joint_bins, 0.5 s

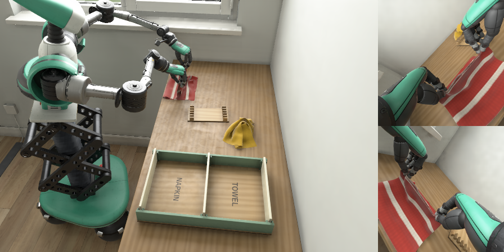R joints 91 21 -90 97 35 -74 78, 578 41 91, 18 2 -98, 98 10 18, 0, tips 18 44 124, 24 53 126, 8 51 126, -13 47 122, -28 49 109. L joints 106 54 -108 87 104 -30 -12, 638 201 90, 13 -11 -99, -78 61 -17, 0, tips 13 -42 124, 22 -49 125, 6 -53 127, -13 -47 121, -28 -49 109. Torso joints 210. Base. Camera 331 -1283 975, 16 73 -66, 98 -22 0

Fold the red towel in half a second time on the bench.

122 126 124 113 129 142 123 0 128 128 128 128 128 128 128 128 128 128 128 128 128 128 128 116 114 130 108 134 128 119 0 128 128 128 128 128 128 128 128 128 128 128 128 128 128 128 131 128 128 128
